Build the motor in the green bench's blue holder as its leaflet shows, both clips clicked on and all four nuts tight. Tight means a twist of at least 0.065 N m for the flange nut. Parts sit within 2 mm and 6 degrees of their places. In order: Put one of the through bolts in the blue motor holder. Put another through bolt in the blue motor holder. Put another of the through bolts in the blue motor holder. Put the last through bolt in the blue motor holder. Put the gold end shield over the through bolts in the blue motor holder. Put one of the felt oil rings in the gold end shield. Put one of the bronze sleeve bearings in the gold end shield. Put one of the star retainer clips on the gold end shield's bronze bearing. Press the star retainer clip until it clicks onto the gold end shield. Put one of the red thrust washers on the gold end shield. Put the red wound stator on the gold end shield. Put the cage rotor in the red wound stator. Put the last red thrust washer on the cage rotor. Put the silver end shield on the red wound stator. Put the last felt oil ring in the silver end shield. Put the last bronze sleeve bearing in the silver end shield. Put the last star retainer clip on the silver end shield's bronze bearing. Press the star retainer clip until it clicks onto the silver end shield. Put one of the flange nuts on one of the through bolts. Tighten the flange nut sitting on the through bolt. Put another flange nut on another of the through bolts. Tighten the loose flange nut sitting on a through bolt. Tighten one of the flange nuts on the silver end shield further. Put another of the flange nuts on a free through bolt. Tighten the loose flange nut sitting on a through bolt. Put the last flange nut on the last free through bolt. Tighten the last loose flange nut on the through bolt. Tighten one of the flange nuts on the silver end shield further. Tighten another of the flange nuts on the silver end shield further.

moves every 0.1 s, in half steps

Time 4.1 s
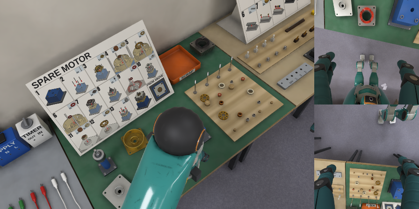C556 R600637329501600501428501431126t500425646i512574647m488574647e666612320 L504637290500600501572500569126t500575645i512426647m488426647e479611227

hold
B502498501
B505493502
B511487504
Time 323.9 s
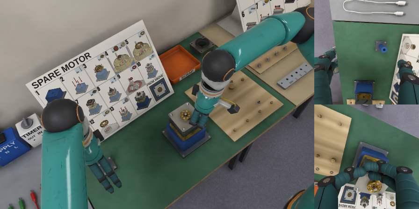C556 R522662344490599502439495421000t500491629i512504628m488510632e589616384 L450651307500600500444500583126t500576646i512426647m488426647e469609237

R497500497489600501500t500503499m500494497
R499500499497522500500t500501500m500498499e503494500
R503502503507436498500t500499500i500501500m500501500
R504502504511394499500t500497500i500502500m500502500
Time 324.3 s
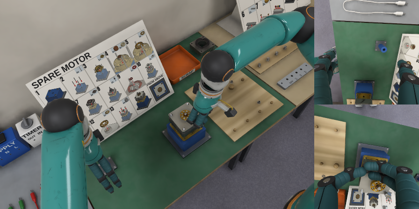C556 R522662344490600502442496419000t500490629i512504628m488510631e589616383 L450650307500600500444500583126t500576646i512426647m488426647e469609237

R503500505511386499500t500496500i500504500m500504500
R502500507513384498500m500503500e499510501
R500500506513384498500i500505501m500501500
R497500506511386497500i500505501m500500499
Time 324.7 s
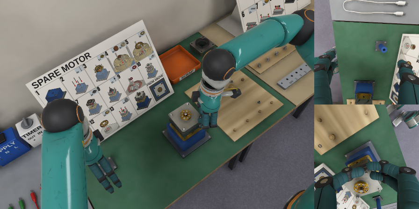C556 R522662346490599502523504403006t500487629i512509629m488513632e589619384 L450650307500600500444500583126t500576646i512426647m488426647e469609237

R497500506511386497500i500504502e499508501
R496500504513384498500m500499499
R496498504511392499500t500505500i500497501m500495500
R497500503507434498500i500496500
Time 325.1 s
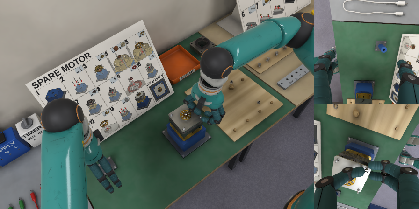C556 R521662347490599502586510449004t500489629i512510631m488511631e588621384 L450650307500600500444500583126t500576646i512426647m488426647e469609237

R499500501503476500500t500505500i500495500m500495500
Rt500499500i500495500m500499500
Rt500501499i500500499m500498499
Rt500503498i500500499m500496498
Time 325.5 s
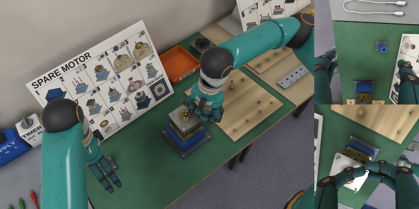C556 R521662347490599502588510453001t500490630i512506630m488509631e588622384 L450650307500600500444500583126t500576646i512426647m488426647e469609237

Rt500505497i500499498m500495497
hold
R500500500500508500500t500505497i500498499m500494497
R503500497494548500500e503494500
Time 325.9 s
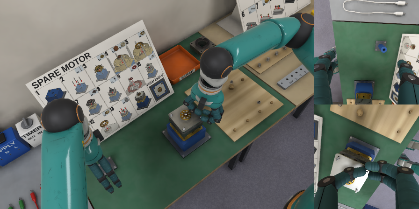C556 R521662347490599502584510447000t500490630i512505629m488510631e588621384 L450650307500600500444500583126t500576646i512426647m488426647e469609237

R504502496490590502500
R504502496489610503500t500505497i500499500e506488500
R503500494487614502500
R501500496487616502500
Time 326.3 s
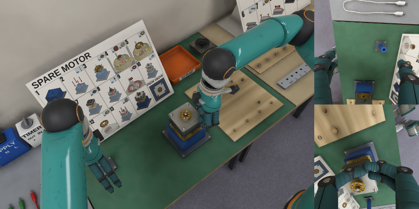C556 R522662346490599502519504402000t500491629i512504628m488510632e589619384 L450650307500600500444500583126t500576646i512426647m488426647e469609237

R500500494489616501500e501482496
R498500493489614501500
R498500493487614502500
R497500495489614503500
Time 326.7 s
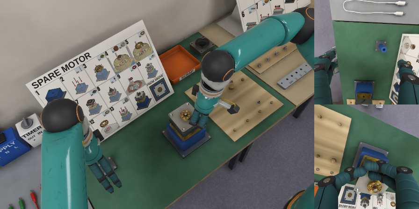C556 R522662344490599502438495421000t500491629i512504628m488510632e589617384 L450650307500600500444500583126t500576646i512426647m488426647e469609237

R496500496490600502500t500504498m500494497
R499500499497520500500t500501499m500498499e499496499
R503500503506434500500t500499500i500501500m500501500
R503500505510394498500t500498500i500502500m500503500
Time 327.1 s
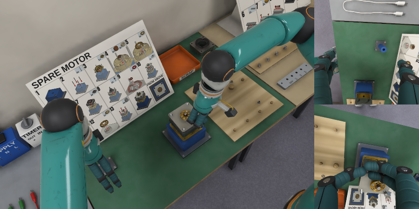C556 R522662344490599502442495419000t500491629i512504628m488510632e589616384 L450650307500600500444500583126t500576646i512426647m488426647e469609237

R503502505513386498500t500496500i500504500m500504500e499510501
R500500506513384498500i500504500
R500498506513384498500i500504500
R500500506513386498500i500504501m500500499e497508500
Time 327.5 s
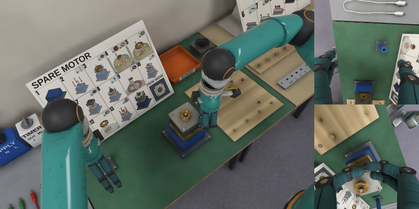C556 R522662346490599502524505403007t500487629i512509628m488514632e589619384 L450650307500600500444500583126t500576646i512426647m488426647e469609237

R497502506511386497500i500503502
R496500504511386497500i500503502m500499499
R496498504510392498500e499508501
R497500503507432501500
